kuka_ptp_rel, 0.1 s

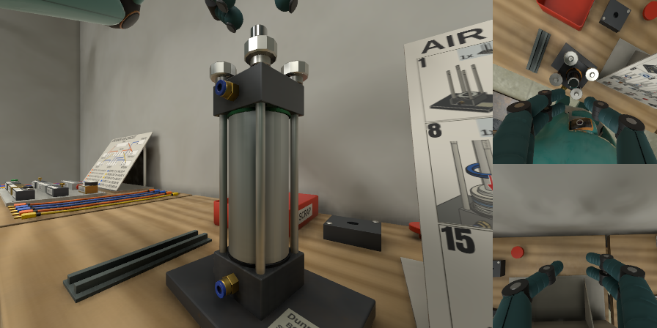R joints 122 76 -56 90 -88 105 -47, 574 -278 265, 34 0 -94, 1 -100 1, 33, tips 0 -26 145, 12 24 146, -12 24 146. L joints 144 71 -61 124 -44 102 26, 294 127 260, 0 0 -100, 37 -93 0, 27, tips 0 22 145, 12 -22 146, -12 -22 146. Torso joints 381. Base. Head 34 0. Camera 169 51 127, 82 57 0, 57 -82 0

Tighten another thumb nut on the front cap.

R: GRIP(32.9)
L: PTP_REL {A1 0.39, A2 0.54, A3 -0.57, A4 -1.53, A5 -0.30, A6 1.13, A7 1.69}
L: GRIP(26.7)
